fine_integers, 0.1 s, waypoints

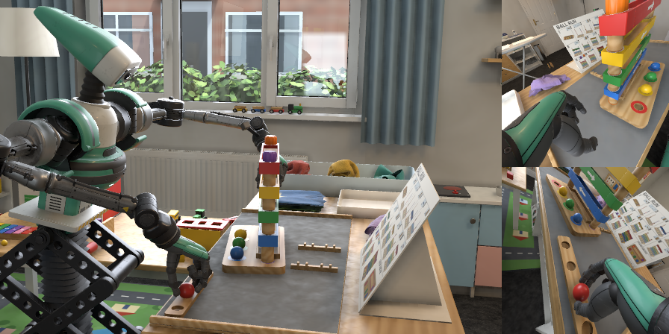R 411 -324 38, 0 0 -100, 71 71 0, 33, tips 15 19 124, 24 67 126, 6 67 126, -10 40 66, -21 39 59. L 509 320 132, -19 -35 -92, -89 46 0, 32, tips 14 -14 124, 15 -80 125, 6 -44 74, -10 -40 66, -21 -39 59. Base. Camera 730 -1541 549, -14 97 -19, 99 15 1
41114,-32403,3771,12026,28990,29,3295,1469,1915,12439,2398,6741,12596,616,6679,12564,-1031,4046,6561,-2115,3885,5918,50945,31956,13207,14436,-23713,2941,3240,1448,-1430,12421,1457,-7968,12493,644,-4372,7413,-991,-4005,6563,-2107,-3921,5910,0,0,0

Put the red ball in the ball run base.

41069,-32446,3737,12029,28994,21,1653,1569,2567,12339,2392,6664,12461,616,6429,12463,-1041,4062,6489,-2101,3936,5821,50992,31908,13177,14437,-23716,2941,3325,1352,-1358,12419,1455,-8004,12581,646,-4386,7297,-993,-4004,6572,-2104,-3938,5792,-2,-3,-4
